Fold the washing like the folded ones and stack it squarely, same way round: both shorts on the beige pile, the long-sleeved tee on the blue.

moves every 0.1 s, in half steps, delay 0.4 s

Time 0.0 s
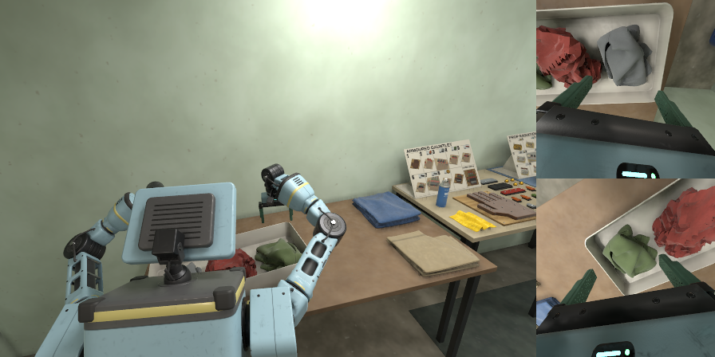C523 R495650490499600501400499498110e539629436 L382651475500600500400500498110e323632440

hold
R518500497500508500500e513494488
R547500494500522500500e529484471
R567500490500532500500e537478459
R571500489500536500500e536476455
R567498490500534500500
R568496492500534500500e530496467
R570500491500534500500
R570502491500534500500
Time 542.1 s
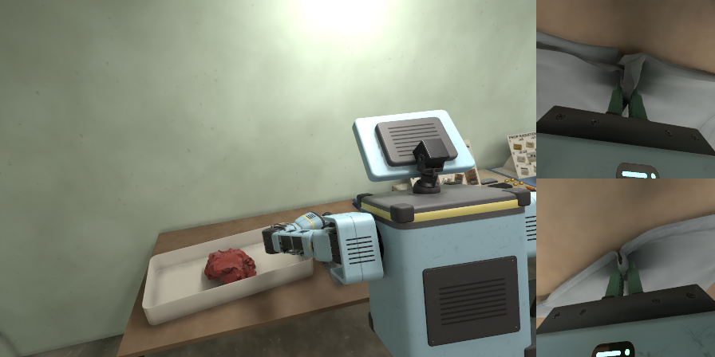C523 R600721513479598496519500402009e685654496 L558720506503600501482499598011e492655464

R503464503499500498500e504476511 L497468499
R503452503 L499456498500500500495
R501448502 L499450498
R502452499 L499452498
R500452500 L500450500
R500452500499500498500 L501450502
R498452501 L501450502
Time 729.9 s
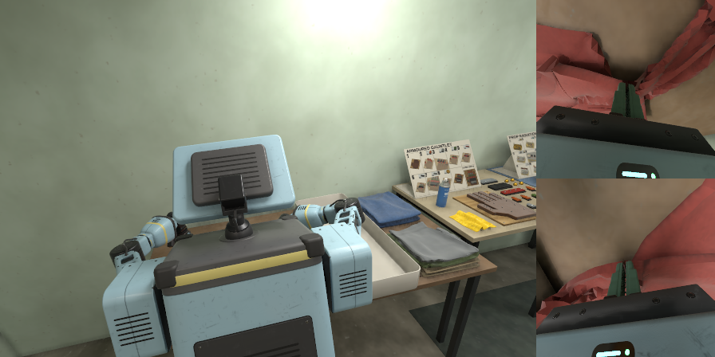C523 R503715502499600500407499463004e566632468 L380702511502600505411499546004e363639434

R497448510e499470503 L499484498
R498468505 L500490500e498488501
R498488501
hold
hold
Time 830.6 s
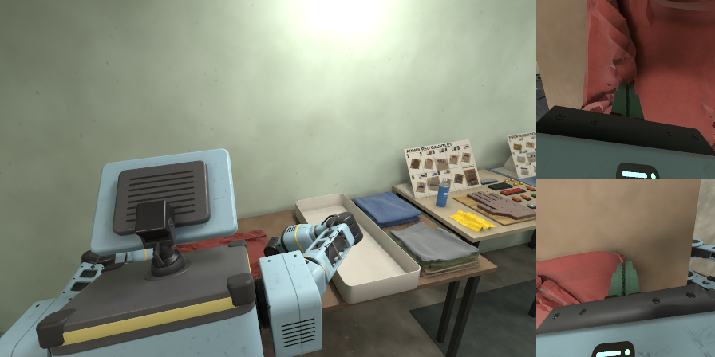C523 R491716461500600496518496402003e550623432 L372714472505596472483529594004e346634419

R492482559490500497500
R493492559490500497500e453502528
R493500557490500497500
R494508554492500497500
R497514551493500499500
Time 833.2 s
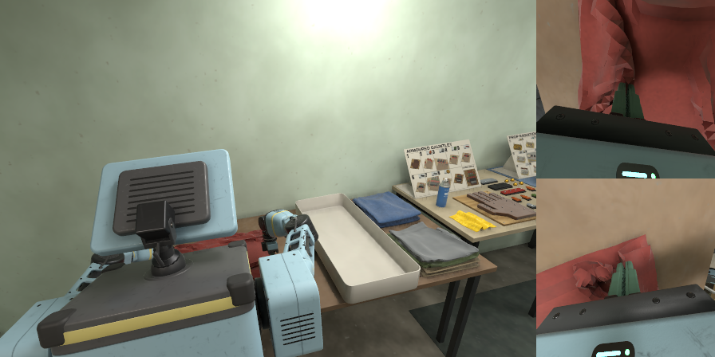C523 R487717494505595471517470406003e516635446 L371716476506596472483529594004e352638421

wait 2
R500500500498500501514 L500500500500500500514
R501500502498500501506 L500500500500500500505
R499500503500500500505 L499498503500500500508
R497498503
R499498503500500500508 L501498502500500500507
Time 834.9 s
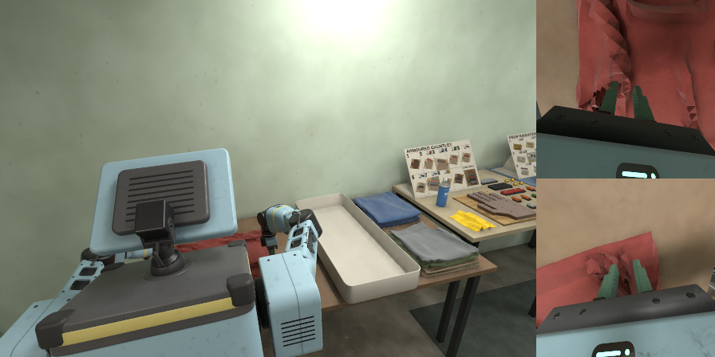C523 R486708497503599483517483403027e523627445 L370708479503599484482516597026e344629419

R483490517509532507500 L492488512508468499500
R483488517509532505503e503488501 L492488512508468499503
R482488520509532507500 L492488512508468499500e484484493
R481490518509532507500 L490490513507468497500
R484486519509532507500 L491486515509468496500
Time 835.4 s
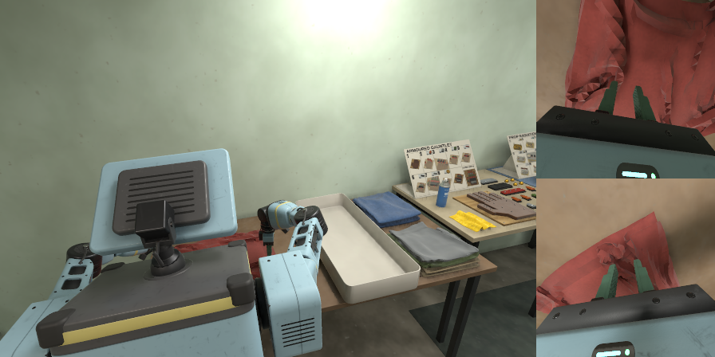C523 R482704501493600493491492401030e526625444 L368704482507600494456508589029e339626417

R485490517507532508500 L492490512510468498503
R483490517507532508500 L492490512508468499500
R484488519509532507504 L492488512508468499500
R484488519509532505500 L491488510508468499500
R484488519509532505504e496486501 L491488510510468498503e489482494
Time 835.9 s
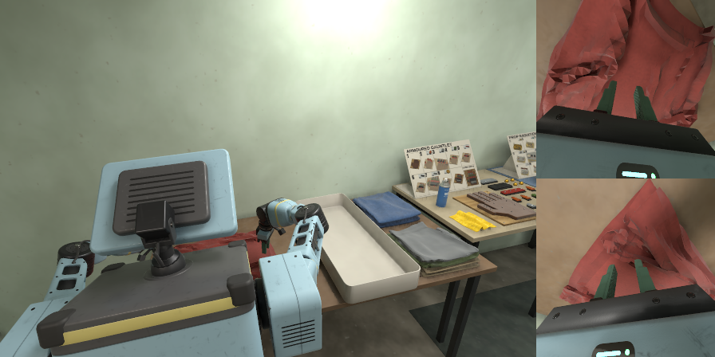C523 R477701506487599504462498408033e526623444 L366701486509599505432502573035e334623415

R483490517509532507500 L490488513509468496500
R485488517509532507500 L490486513507468497500
R485488517509532507500 L490486513508468499500
R485488517509532507500 L492488512508468499503
R486490519509532507500 L489490511508468499500
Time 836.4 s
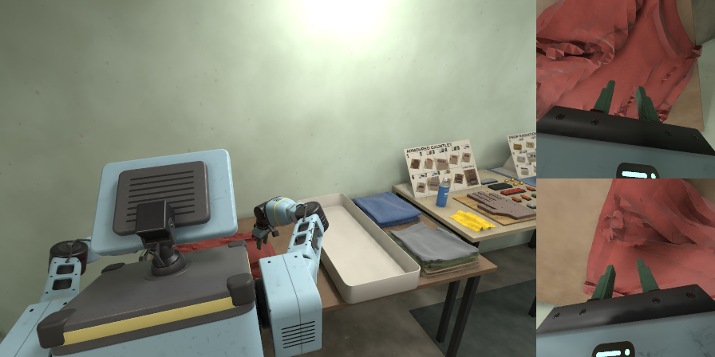C523 R473698512484597517436502423038e526620444 L364697489508598516413499549038e331619413

R486488519507532508504e486486503 L489488511508468499500
R483488517507532508500 L489488511510468498500
R486488519509532505500 L489486511510468498503
R488492518509532505500 L491490510507468497500e502484499
R487488520509532507503 L492488512508468499500
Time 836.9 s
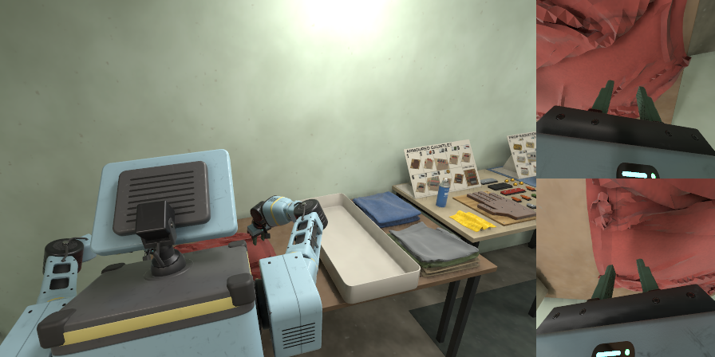C523 R469695516484594529416503446043e524618445 L361694492503597524402498521041e330617412

R488488518509532507500 L489488511508468499500
R489488515509530505500 L489490509508470499500
R491490510506518504500 L491492506506480498500
L497498503502494499504
L500500500500500500500
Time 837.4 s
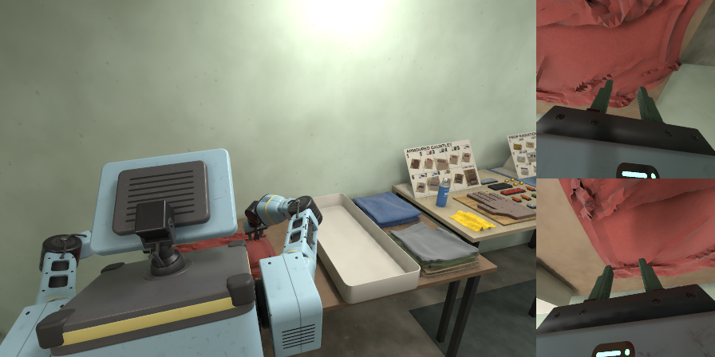C523 R465692522490591540404501474045e520615446 L359691495496595532400499491044e330613412

hold
L500500500500500500497
hold
L500500500
hold
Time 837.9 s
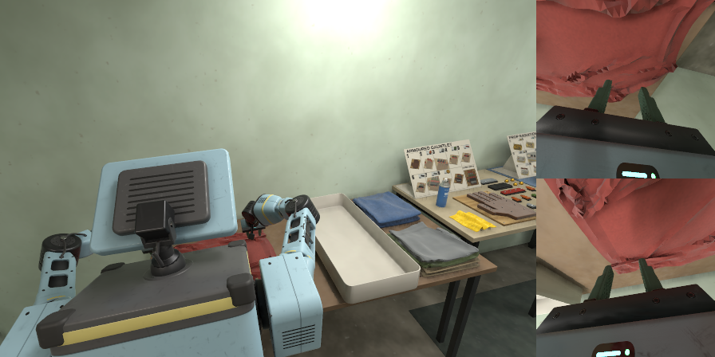C523 R464690523491590544402499482045e518615446 L358690495494594534402500482048e330612411

hold
B504499500
B514496500
B528492501
B541488501
B551486501
B556485501
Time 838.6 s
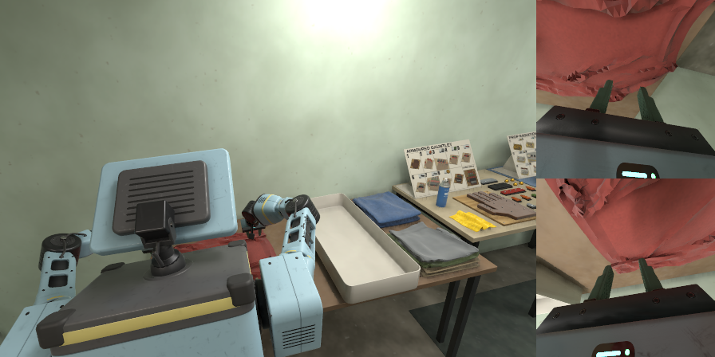C523 R464690524491589544402500481045e519615448 L358689497494594534402500482045e330612414

B556485501
B552486500
B543488500
B531491500
B517495501
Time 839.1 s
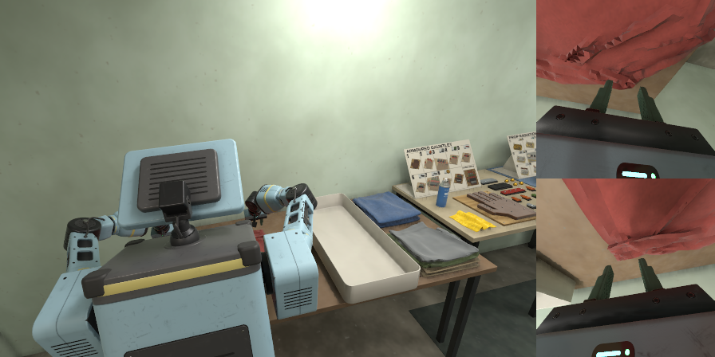C523 R466690553491590543402499481045e521615476 L360690525494594534402500482045e332612441

R499494492
hold
hold
hold
hold
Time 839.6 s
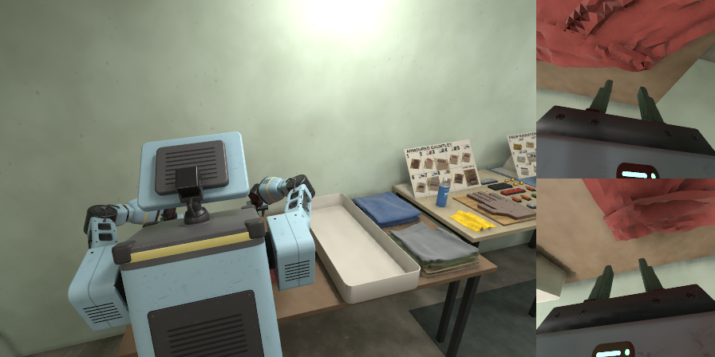C523 R467691568491590543402499481045e522615491 L361690540494594534402500481045e334612456

hold
hold
hold
hold
hold
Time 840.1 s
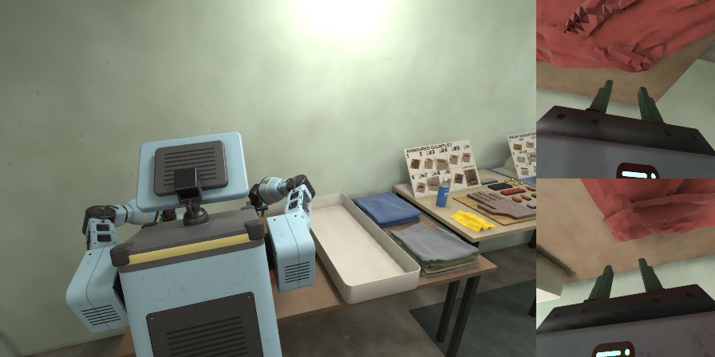C523 R467691567491590543402499481045e522615490 L361690539494594534402500481045e334612455

R496524510 L500524511498500501505
R489546520 L502546521496500500504
R486562525 L503560525495500498500
R485556528 L504554526496500500500
R486556523500502500500 L503552525496500500500
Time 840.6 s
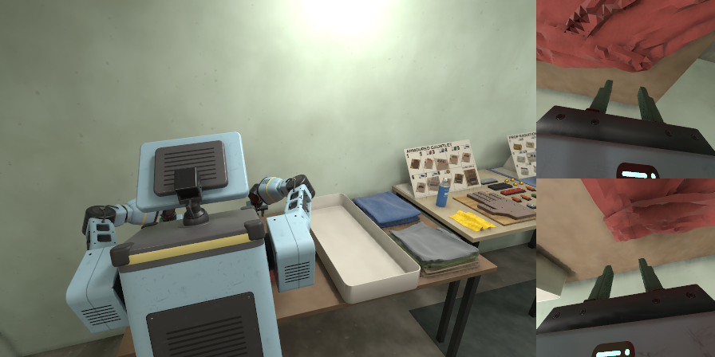C523 R467692568491589544402499481045e521616491 L361691540493594534402500482050e335613456

R485550521 L503550525
R491544515 L500544517498500501504
R497536508 L501536508
R500530504 L499528503
R499528503 L500528500
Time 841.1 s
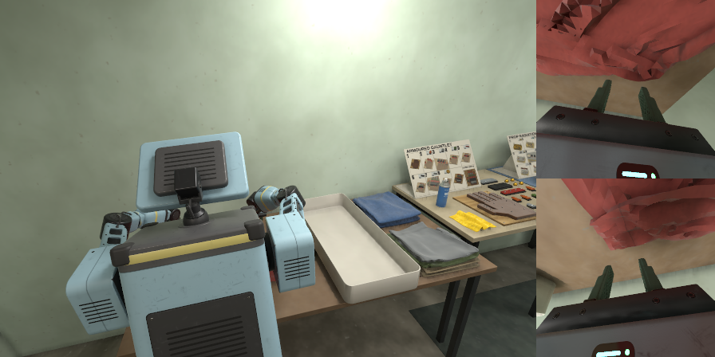C523 R463707574491590543402499482045e509629492 L362706547494595529402500482049e344627462

R499530503 L499528503e514514503
R499530503 L499530503
R501530502 L499530503500500500497
R501528502 L501528502
R501518502 L501518502
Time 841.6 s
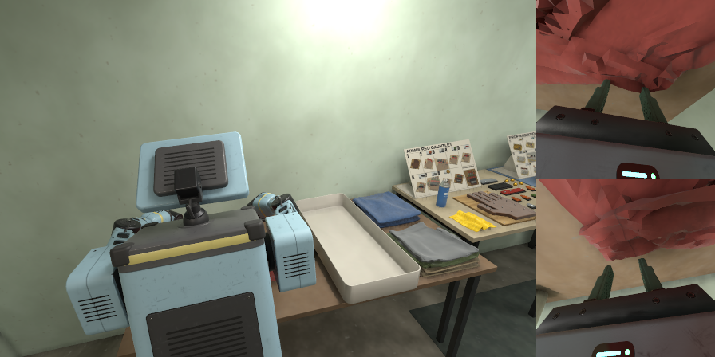C523 R462716576491590543402499482045e504637491 L362715548494596529402500482053e349633463

hold
hold
hold
hold
hold
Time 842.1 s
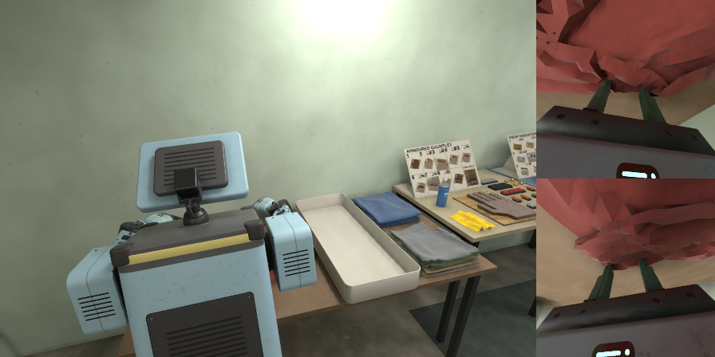C523 R463721576491590543402499482045e501641490 L362720548494596529402500482050e352637463

hold
hold
R498502501
R498502501500500500495 L500504500500500500495
L500506500
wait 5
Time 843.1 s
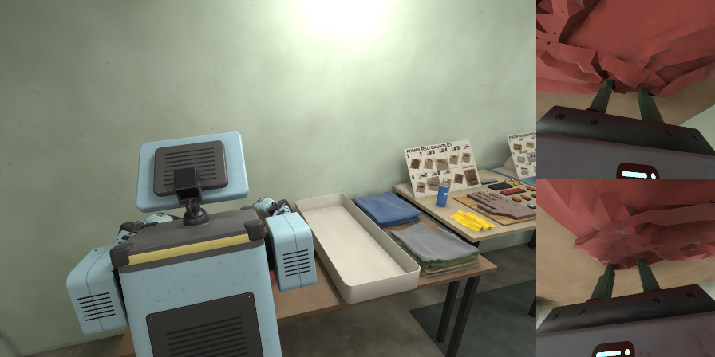C523 R462721576491590543402499482041e501641490 L362720548495596529402500482045e352637463

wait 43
R498502501499500498495 L500504500500500500494
hold
R500504500500500500500
hold
L499504498
hold
hold
hold
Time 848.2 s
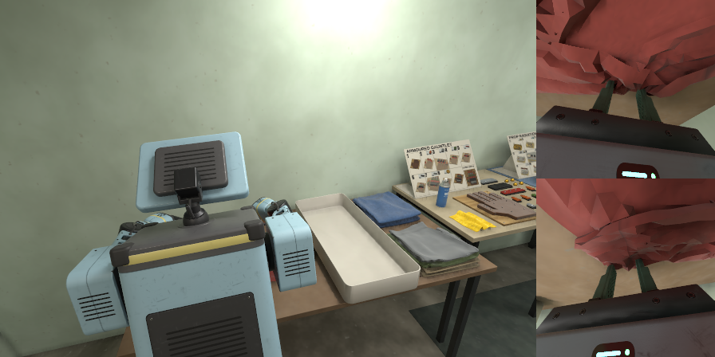C523 R462721576491590543402500482036e501641490 L362720549495595529402500482040e352637463

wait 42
R501502502500500500495 L499504498498500501494
hold
R500504500500500500495 L499506498
hold
hold
hold
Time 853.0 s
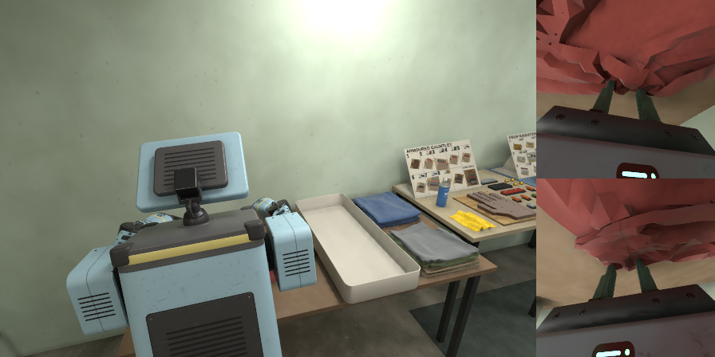C523 R462721576491590544402499482031e501641490 L362720548495596529402500482034e352637463

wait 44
R500502500499500498494 L499506498500500500494
hold
hold
hold
R500502500500500500495 L499506498498500501494
hold
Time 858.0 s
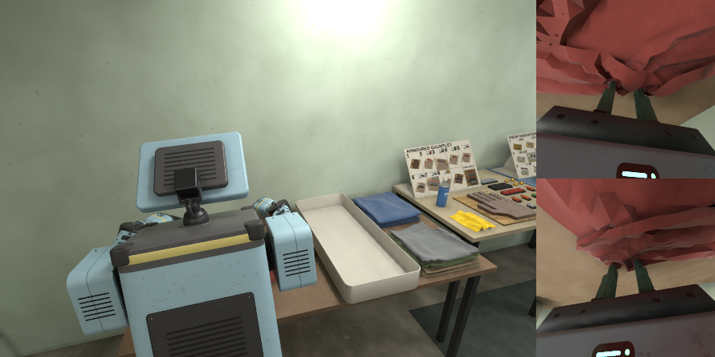C523 R462721576492590544402500482025e501641490 L362720548495595529402500482029e351637463

hold
hold
R500502500498500501495 L499506498500500500493
hold
R500502500500500500500
hold
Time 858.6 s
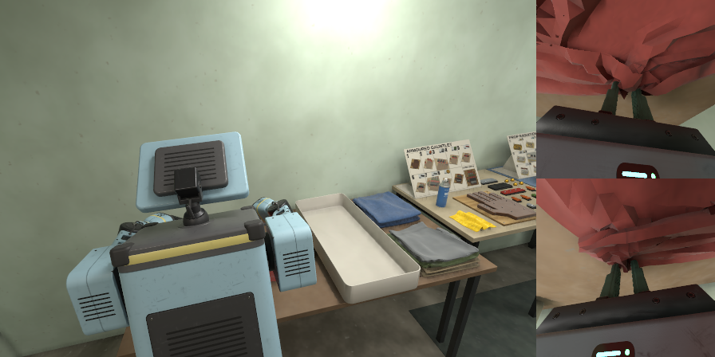C523 R462721576492590544402500482020e501641490 L362720548494596529402500482023e352637463

R501502502500500500495 L499506498498500501494
hold
hold
hold
R500502500500500500497 L499506498500500500495
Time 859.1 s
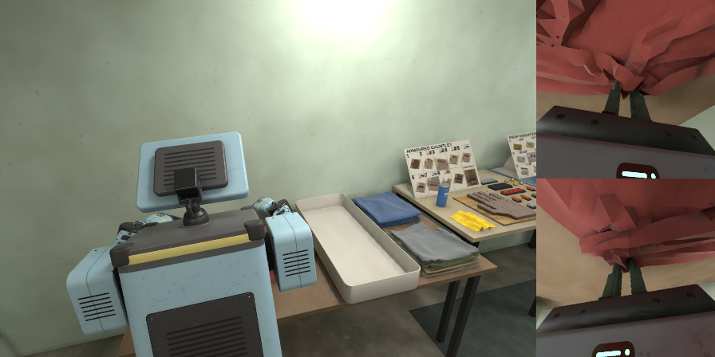C523 R462721576492590543402500482011e501641490 L362720548495595529402500482013e351637463

hold
hold
hold
hold
hold
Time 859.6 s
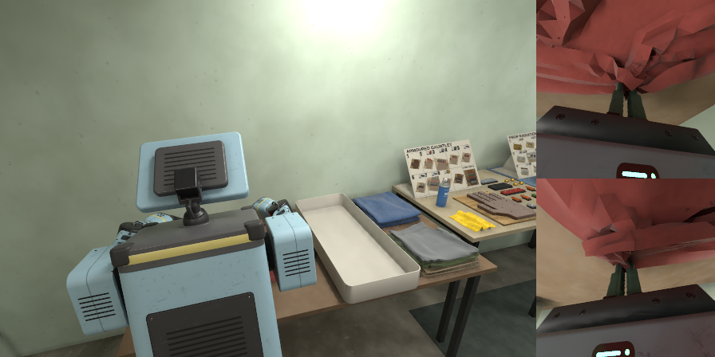C523 R462721576491590543402499482006e501641490 L362720548495595530402500482009e351637463

R500500500e499492503
hold
R500502500500500500495
hold
R500502500
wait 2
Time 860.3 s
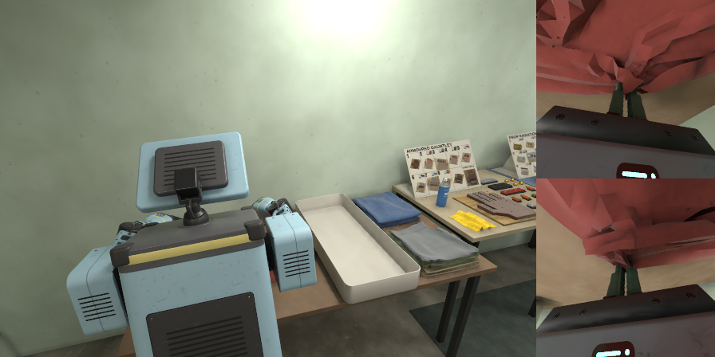C523 R462721576491590543402499482006e501640491 L362720548495595530402500482009e351637463

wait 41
R500500500 L499504498
R500498500 L499502498
hold
hold
hold
R502470495 L498472490503500501500
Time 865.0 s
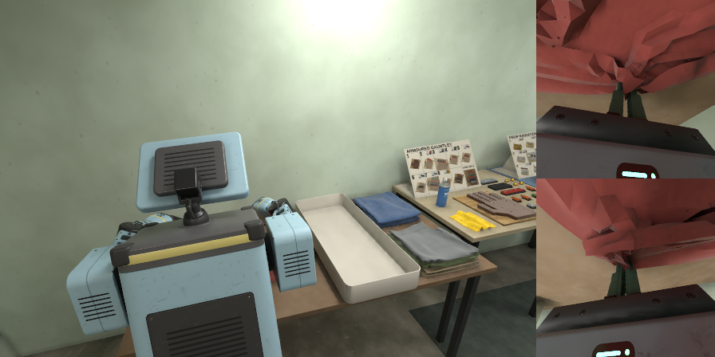C523 R462721576491590543402499482004e502640491 L362720548495595530402500482009e351637463

R503440486502500499500 L501442480505500502500
R508424471504500500500 L503424469507498501500e442420480
R512436454 L508434451506498500500
R516442444503500501500e567430495 L510440440507500501500
R516450433 L512450428505500502500
R516458422 L515460419505500502500e443458456
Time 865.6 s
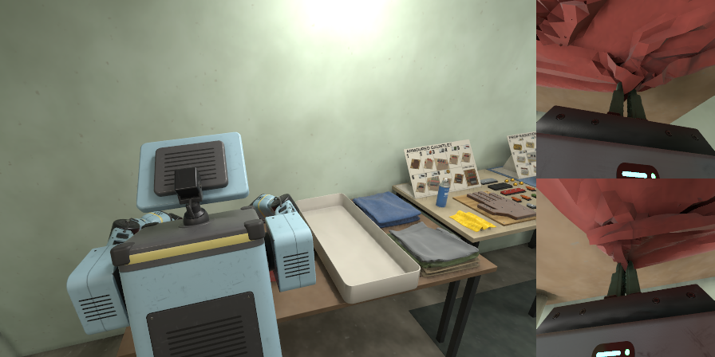C523 R463713574492589545402500482004e510630492 L362712546494594532402500482008e342626461

R519472413500500500500 L515472410504500500500
R519480413503500501500e559464481 L514480406506500500500
R520490410503500501500 L515488403507500501500
R520506410502500499500e556510479 L516504401507500501500
R519516413502500499500 L516514405507500501500
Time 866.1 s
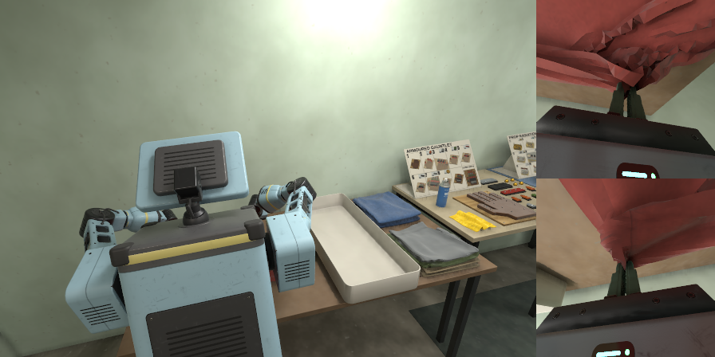C523 R467699556491588547402500482004e528615489 L366699527492592538402499482008e327612450

R517530420503500501500 L514528412505500502500
R514534432503500501500 L512534424505500502500e474550474
R508524460 L507522454
R501508487 L500508485
hold
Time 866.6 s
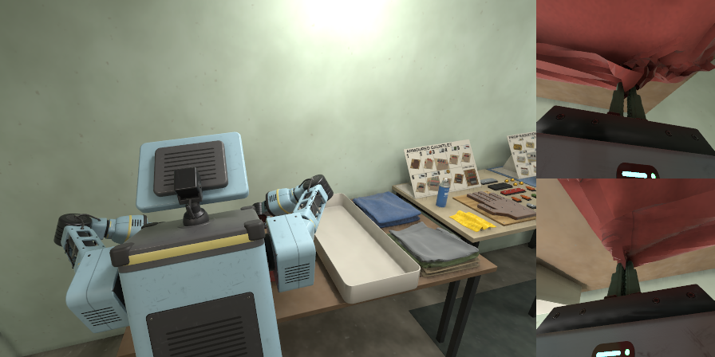C523 R471699533490587549402499481004e542616483 L370698502492589545402500482008e317613440

hold
L500500500
hold
R502500499
hold
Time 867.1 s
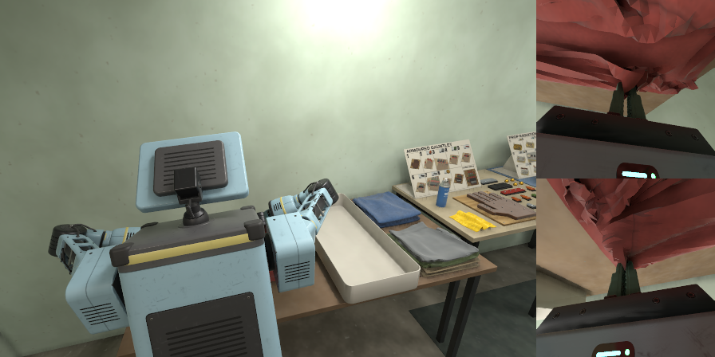C523 R473703525490586550402499481004e544618483 L371702494491588546402500482008e314618438

hold
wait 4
R504516499 L502512488
R506530498497500499500 L502522478
R506536500 L502528473
R503534501497500499500 L503528475502500499500
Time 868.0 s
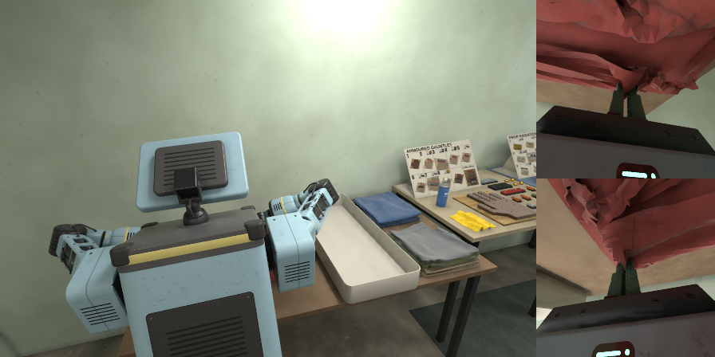C523 R473703525490586550402499481004e544618483 L371702494491588546402500482008e315618438

R501532502 L503526480
R502530506 L502524484
R503528507 L504522488
R503528507e489510504 L503522490
R501516504 L501514493
